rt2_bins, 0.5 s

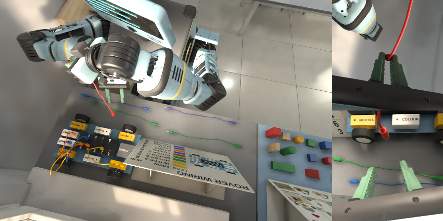R 448 -48 852, 49 16 -86, 36 -93 3, 46. L 500 -83 1157, -4 -85 -53, 100 -5 0, 12. Base. Camera 713 252 1565, -38 -9 -92, -34 94 5

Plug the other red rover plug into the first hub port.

0 173 140 133 110 126 128 173 128 128 128 128 128 128 255 128 128 128
